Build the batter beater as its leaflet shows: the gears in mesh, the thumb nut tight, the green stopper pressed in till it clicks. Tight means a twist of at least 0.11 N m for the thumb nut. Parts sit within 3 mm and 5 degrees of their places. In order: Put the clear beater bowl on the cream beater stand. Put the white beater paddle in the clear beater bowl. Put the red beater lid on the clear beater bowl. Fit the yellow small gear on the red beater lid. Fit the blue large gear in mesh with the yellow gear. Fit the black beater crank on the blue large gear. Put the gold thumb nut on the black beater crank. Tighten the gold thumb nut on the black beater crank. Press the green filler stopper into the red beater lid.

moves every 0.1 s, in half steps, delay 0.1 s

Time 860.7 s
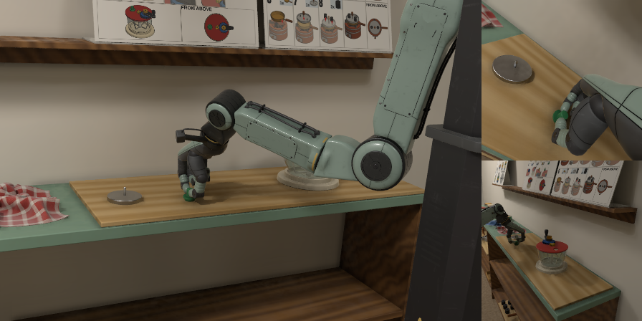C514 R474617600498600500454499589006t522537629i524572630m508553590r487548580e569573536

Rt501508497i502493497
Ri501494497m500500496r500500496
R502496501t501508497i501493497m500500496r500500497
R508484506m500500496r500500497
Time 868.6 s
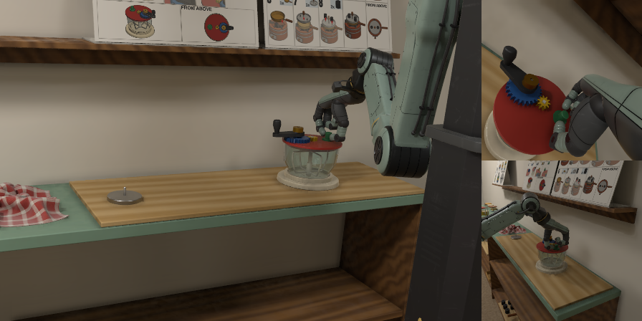C514 R562590661496600508454491588016t523532629i523581631m508553589r487548580e583572552

R506474499t500499500i500501500
R510462499t500495500i500505500
R520456499t499491502i499508500
R545454501t499492502i499508501
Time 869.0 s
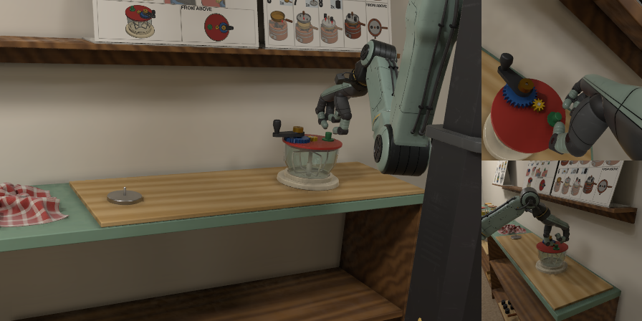C514 R564583661496600509454491588021t522528629i523584631m508553589r487548580e583571554

R571454502
R577448501
R567448497
R552462498
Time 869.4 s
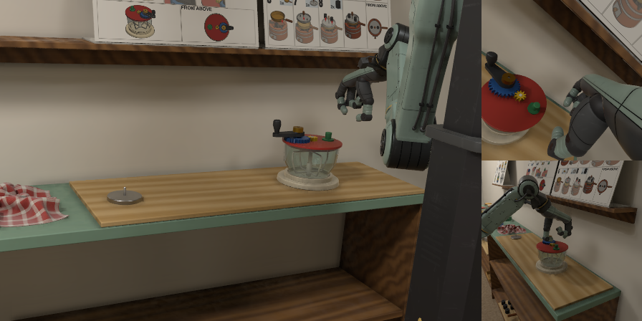C514 R578573661496600509454490588031t521522631i522591631m508553589r487548580e587570560

R536484500
R519496501
hold
hold
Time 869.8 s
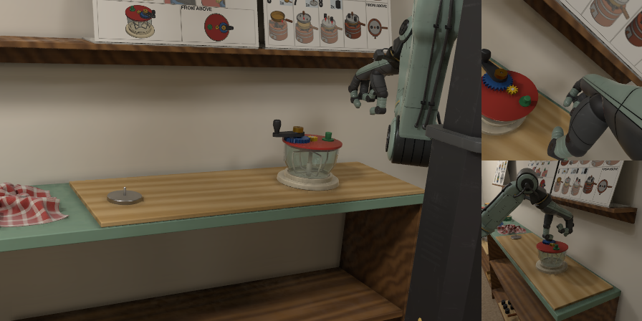C514 R585569660496600508454491588031t522522631i522591631m508553589r487548580e591568564

hold
hold
hold
hold
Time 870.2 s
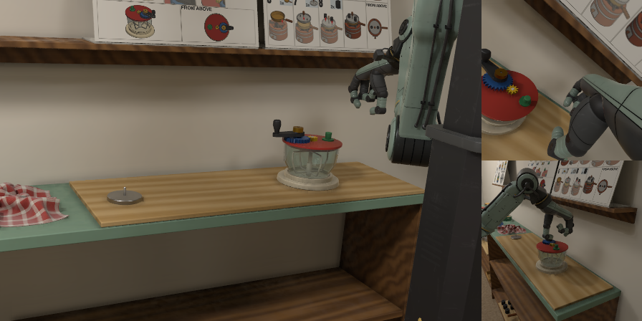C514 R585569660496600508454491588031t522522631i522591631m508553589r487548580e591568564

hold
hold
hold
hold
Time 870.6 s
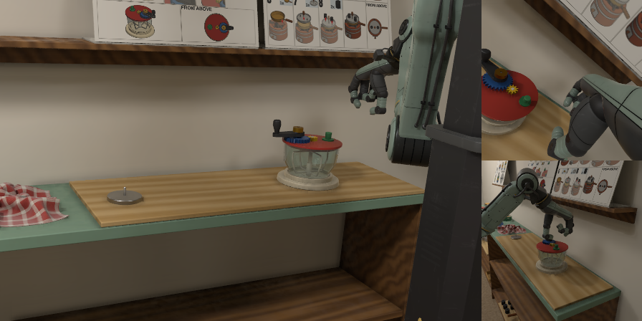C514 R585569660496600508454491588031t522522631i522591631m508553589r487548580e591568564

done
